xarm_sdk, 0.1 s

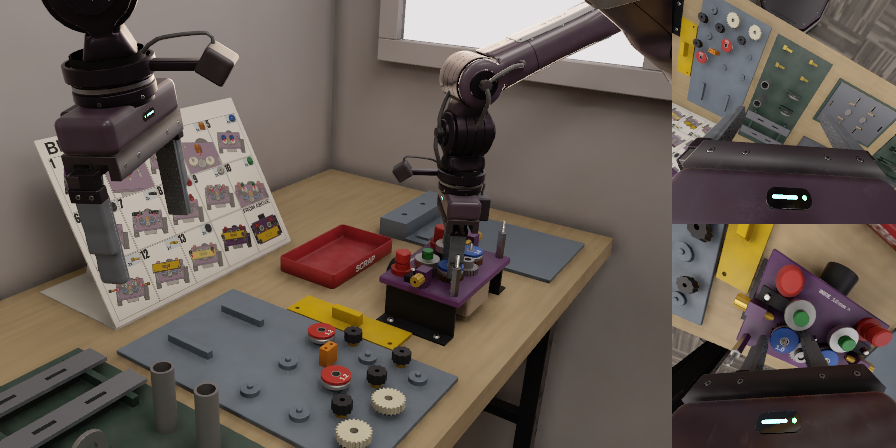R 472 -257 88, 0 0 -100, 56 -83 0, 47. L 523 286 304, -4 -14 -99, -36 92 -11, 110. Base. Camera 85 652 541, 51 -77 -38, -82 -57 3
right.set_servo_cartesian([471.7, -256.5, 87.6, 180.0, 0.1, 33.9])
right.set_gripper_position(367)
left.set_servo_cartesian([523.4, 285.8, 304.0, -173.4, -5.0, -159.2])
left.set_gripper_position(850)
base.move(0.0, 0.0, 0.0)

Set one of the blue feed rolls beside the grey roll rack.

right.set_servo_cartesian([472.1, -255.8, 87.8, 180.0, 0.1, 33.7])
right.set_gripper_position(259)
left.set_servo_cartesian([523.2, 285.8, 304.0, -173.4, -5.0, -159.2])
base.move(0.0, 0.1, 0.0)
